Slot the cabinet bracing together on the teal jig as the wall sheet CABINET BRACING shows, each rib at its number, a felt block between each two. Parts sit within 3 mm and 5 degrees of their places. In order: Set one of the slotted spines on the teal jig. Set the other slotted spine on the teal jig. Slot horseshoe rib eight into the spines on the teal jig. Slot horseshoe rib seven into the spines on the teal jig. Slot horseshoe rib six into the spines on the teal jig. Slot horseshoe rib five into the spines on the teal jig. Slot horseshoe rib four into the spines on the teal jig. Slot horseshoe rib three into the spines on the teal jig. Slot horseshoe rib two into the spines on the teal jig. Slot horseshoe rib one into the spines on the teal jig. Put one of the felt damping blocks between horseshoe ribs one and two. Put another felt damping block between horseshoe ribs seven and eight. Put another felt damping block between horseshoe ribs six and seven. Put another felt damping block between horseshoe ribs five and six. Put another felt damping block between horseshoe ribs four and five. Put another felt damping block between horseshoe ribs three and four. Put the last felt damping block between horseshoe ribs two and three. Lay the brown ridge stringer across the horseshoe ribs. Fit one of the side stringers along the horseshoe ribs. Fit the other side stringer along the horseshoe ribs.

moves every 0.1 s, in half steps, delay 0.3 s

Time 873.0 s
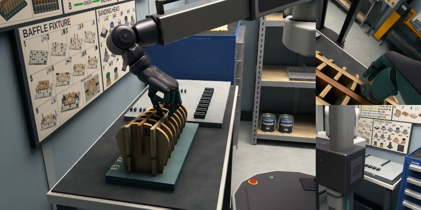C521 R500588469500600503597501474017t515532622i523563622m506564623r492530574l483531564e493534484

R495456507t500495500i500504500m500504500l500501504
R495458502t500498500i500502500m500502500r500500501
R497466503t500495500i500505500m500505500
R497472503t500492500i500507500m500507500
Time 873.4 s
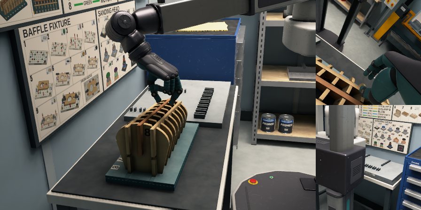C521 R499579470500600503597501474025t515528622i523567622m506568623r492531578l482532570e493526484

R497484503t500490500i500510500m500510500
Rt500489500i500510500m500510500
R499500502
hold
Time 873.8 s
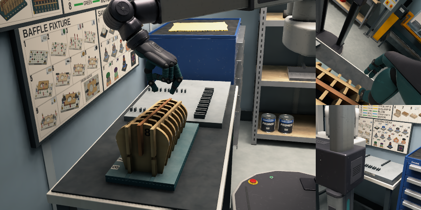C521 R499573470500600503597501474041t515520622i523576623m506576623r492531578l482532570e493521484

hold
R498500510500504500500i500501500m500501500
R498500521500508500500t500498500i500502500m500502500
R498498532500512500500
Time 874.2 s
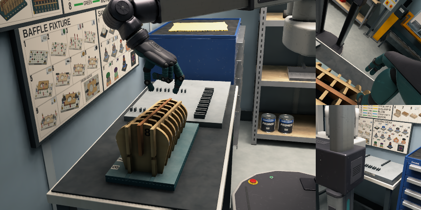C521 R499573470500600503597501474055t515513622i523582623m506582623r492531578l482532570e493521484

R496496540500516500500
R495496552500522500500t500497500i500503500m500503500
R495496563500528500500t500499500i500502500m500502500
R491496572500532500500t500496500i500504500m500504500
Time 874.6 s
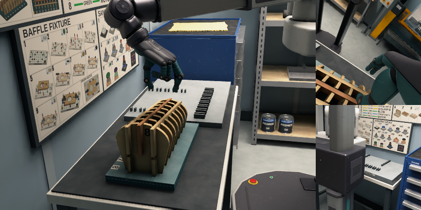C521 R498573476500600504594501465058t515511622i524584623m506584623r492531578l482532570e493521492

R489496573500532500500t500498500i500501500m500501500
R490498574500532500500t500495500i500504500m500504500
R490498574500532500500t500499500i500501500m500501500
R491498572500532500500t500496500i500504500m500504500
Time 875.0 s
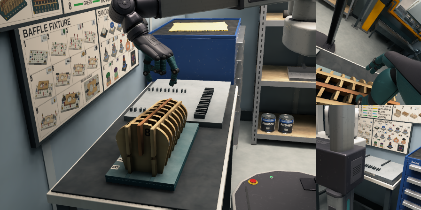C521 R497572490501600503583501445065t515508622i524588623m506587623r492531578l482532570e494520511

R492498570500532500500t500499500i500501500m500502500
R493498573500532500500t500495500i500504499m500505500
R491496572500532500500t500499500i500501500m500501500
R489496573500532500500t501496500i500504499m500504500
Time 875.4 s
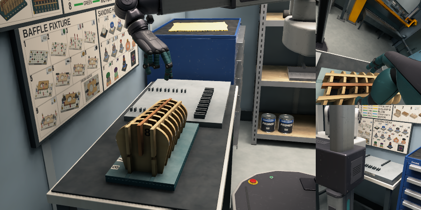C521 R495572506502600503567501426072t515504622i524591622m506591623r492531578l482532570e496520530

R489498573502532501500t501499500i500501500m500501500
R491498572502532501500t500496500i500503499m500504500
R491498572500532500500t500498500i500501500m500502500
R492498575500532500500t500495500i500504499m500505500
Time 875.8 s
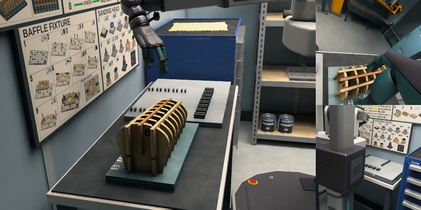C521 R493571522502600502546501411078t515501622i524594622m507594623r492531578l482532570e500520548

R493498573500530500500t500498500i500502500m500502500
R494498565500528500500t500496500i500504499m500504500
R495498552502522501500t500498500i500502500m500501500
R496500540502516501500t500495500i500504499m500504500
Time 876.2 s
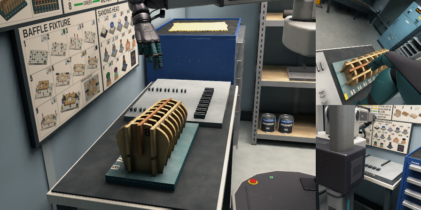C521 R491571538503600501523500403086t515497622i524597621m507598623r492531578l482532570e504519564

R497500527500510500500t500494500i500505499m500505500
R499500513500506500500
R498500504t500498500
hold
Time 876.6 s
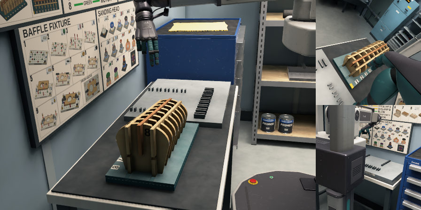C521 R490571547503600501510501400093t515492622i524602620m507602623r492531578l482532570e507519573

hold
hold
hold
hold
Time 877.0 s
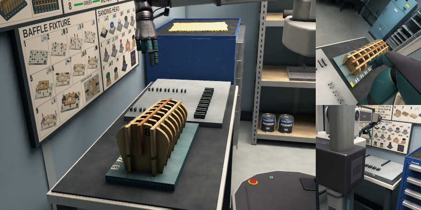C521 R490571547503600501509501400093t515490622i524604619m507605623r492531578l482532570e507519573

hold
hold
hold
hold
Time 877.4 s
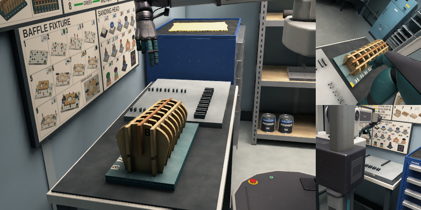C521 R490571547503600501509501400093t515490622i524604619m507605623r492531578l482532570e507519573

hold
hold
hold
hold
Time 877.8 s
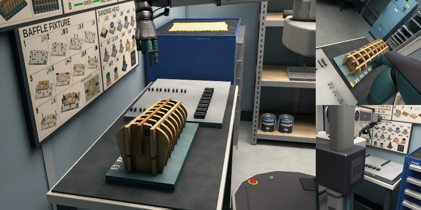C521 R490571547503600501509501400093t515490622i524604619m507605623r492531578l482532570e507519573

done
